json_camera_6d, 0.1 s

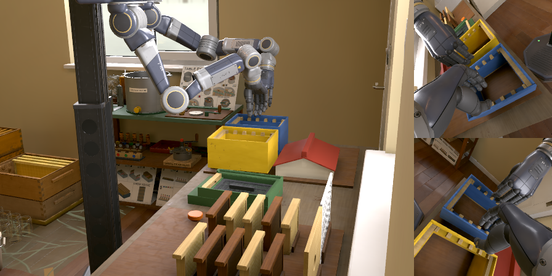R 165 -93 1815, -2 99 16, 33 -14 93, 30, tips 15 24 124, 21 69 125, 4 69 125, -13 70 122, -27 71 109. L 216 -134 1952, 7 91 40, 33 -40 86, 29, tips 15 -25 124, 21 -69 125, 4 -69 125, -12 -70 122, -27 -71 109. Base. Camera 605, -2 -96 -28
{"right": {"position": [0.165, -0.093, 1.815], "rotation": [-0.943, -0.068, 0.326, 0.333, -0.141, 0.932], "gripper": 0.030, "thumb": [0.015, 0.024, 0.124], "index": [0.021, 0.069, 0.125], "middle": [0.004, 0.069, 0.125], "ring": [-0.013, 0.070, 0.122], "little": [-0.027, 0.071, 0.109]}, "left": {"position": [0.216, -0.134, 1.952], "rotation": [-0.943, -0.072, 0.325, 0.325, -0.403, 0.856], "gripper": 0.029, "thumb": [0.015, -0.025, 0.124], "index": [0.021, -0.069, 0.125], "middle": [0.004, -0.069, 0.125], "ring": [-0.012, -0.070, 0.122], "little": [-0.027, -0.071, 0.109]}, "base": [0.000, 0.000, 0.000]}

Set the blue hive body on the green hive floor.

{"right": {"position": [0.165, -0.093, 1.814], "rotation": [-0.943, -0.068, 0.326, 0.333, -0.144, 0.932], "gripper": 0.030, "thumb": [0.015, 0.024, 0.124], "index": [0.021, 0.069, 0.125], "middle": [0.004, 0.069, 0.125], "ring": [-0.013, 0.069, 0.122], "little": [-0.028, 0.071, 0.109]}, "left": {"position": [0.216, -0.134, 1.951], "rotation": [-0.943, -0.072, 0.325, 0.325, -0.405, 0.855], "gripper": 0.028, "thumb": [0.015, -0.025, 0.125], "index": [0.021, -0.069, 0.125], "middle": [0.004, -0.069, 0.125], "ring": [-0.012, -0.069, 0.122], "little": [-0.027, -0.072, 0.109]}, "base": [0.003, 0.025, 0.003]}
